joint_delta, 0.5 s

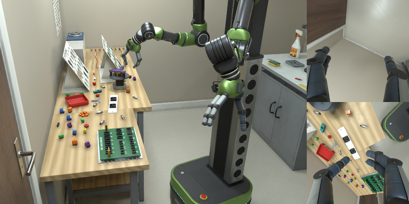R joints 5 -13 120 151 66 40, 458 -310 1065, 15 -9 -98, -73 66 -17, 39, tips 0 -29 145, 12 28 146, -12 28 146. L joints 41 37 76 -30 -114 -46, 532 686 1181, 33 34 -88, -94 6 -33, 126, tips 0 75 145, 12 -74 147, -12 -74 147. Torso joints 840. Base. Camera 1102 1327 1654, -40 -81 -43, -90 44 1

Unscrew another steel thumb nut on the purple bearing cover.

R570522415255226747501t500500500i500501500m500500500 B500500500
